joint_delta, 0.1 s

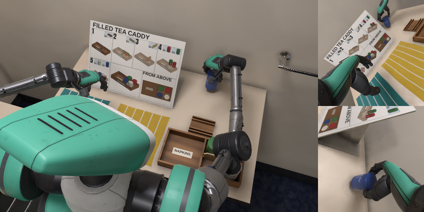R joints 69 21 -37 50 60 -64 -51, 715 -191 95, 21 -14 -97, 57 82 0, 51, tips 15 12 124, 24 79 125, 6 79 126, -10 41 58, -21 41 52. L joints 87 87 -78 138 72 -60 34, 410 220 183, 1 0 -100, -93 38 0, 70, tips 15 -4 125, 24 -89 125, 6 -89 126, -10 -41 66, -22 -39 60. Torso joints 247. Base. Camera -155 -214 1072, 54 17 -82, 30 -95 0

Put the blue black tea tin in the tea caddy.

R487531506575498467539485t501514499i499493499m500493499r500500500l500500500 L500500500500500500501499t500500500i500500500m500500500r500500499l500500500 B500500500
